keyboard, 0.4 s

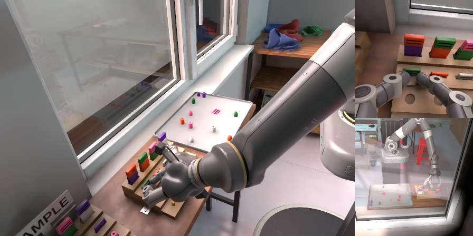R -106 491 420, -68 62 40, 49 -4 87, 9, tips 0 -19 175, 30 115 165, 0 14 178, -30 115 165. Camera 552, -5 56 83, 100 8 0

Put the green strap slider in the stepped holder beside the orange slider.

> x1 thumb 0 -3 1 index 0 3 -3 middle 0 3 0 ring 0 5 -3
